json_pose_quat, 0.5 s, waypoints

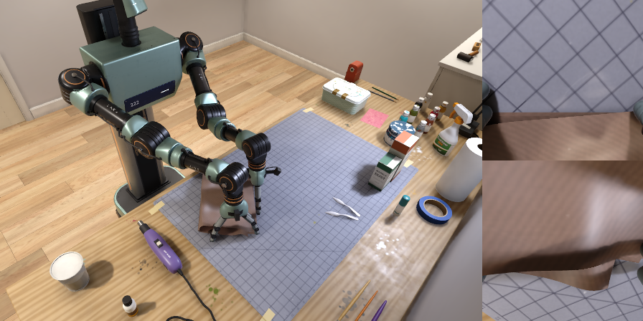R 711 -99 18, 15 -9 -98, 49 87 0, 126, tips 0 -75 145, 12 74 147, -12 74 146. L 655 74 20, 10 2 -99, 70 -71 6, 124, tips 0 71 145, 12 -70 147, -12 -70 147. Camera 1114 -515 916, -49 52 -70, 70 71 4
{"right": {"position": [0.711, -0.099, 0.018], "rotation": [0.085, 0.250, 0.964, -0.024], "gripper": 0.126, "thumb": [0.000, -0.075, 0.145], "index": [0.012, 0.074, 0.147], "middle": [-0.012, 0.074, 0.146]}, "left": {"position": [0.655, 0.074, 0.020], "rotation": [0.010, 0.923, 0.381, 0.052], "gripper": 0.124, "thumb": [0.000, 0.071, 0.145], "index": [0.012, -0.070, 0.147], "middle": [-0.012, -0.070, 0.147]}}

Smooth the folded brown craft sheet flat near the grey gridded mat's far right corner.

{"right": {"position": [0.710, -0.100, 0.014], "rotation": [0.082, 0.250, 0.964, -0.031], "thumb": [0.000, -0.076, 0.145], "index": [0.012, 0.069, 0.148]}, "left": {"position": [0.655, 0.074, 0.016], "middle": [-0.012, -0.069, 0.147]}}
